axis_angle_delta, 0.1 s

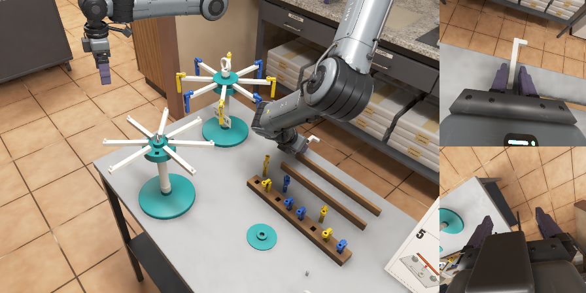R 608 -210 1024, 9 0 -100, 0 -100 0, 94. L 75 151 819, -63 -24 -74, -36 93 0, 26. Base. Camera 643 820 1594, -28 -68 -68, -92 39 0

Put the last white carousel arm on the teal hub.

right position: 0.0 0.0 0.0
left position: 0.0 0.0 0.0; gripper: 0.0
base: 0.0 0.0 0.0
